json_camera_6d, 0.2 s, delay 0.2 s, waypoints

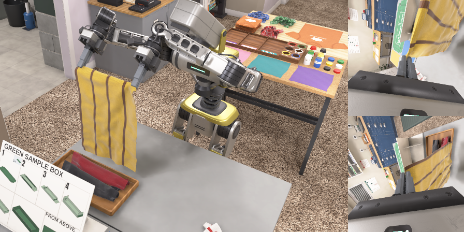R -345 -191 1337, -42 90 -13, 28 26 92, 3. L -134 -111 1246, -41 90 -13, 28 26 92, 2. Base. Camera 1952, 5 -80 -59
{"right": {"position": [-0.345, -0.191, 1.337], "rotation": [-0.865, -0.350, 0.359, 0.279, 0.258, 0.925], "gripper": 0.003}, "left": {"position": [-0.134, -0.111, 1.246], "rotation": [-0.866, -0.345, 0.362, 0.282, 0.260, 0.923], "gripper": 0.002}, "base": [0.000, 0.000, 0.000]}

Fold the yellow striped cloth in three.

{"right": {"position": [-0.345, -0.182, 1.345], "rotation": [-0.864, -0.352, 0.359, 0.279, 0.259, 0.925], "gripper": 0.003}, "left": {"position": [-0.133, -0.101, 1.254], "rotation": [-0.868, -0.344, 0.360, 0.281, 0.257, 0.924], "gripper": 0.003}, "base": [0.000, 0.000, 0.000]}
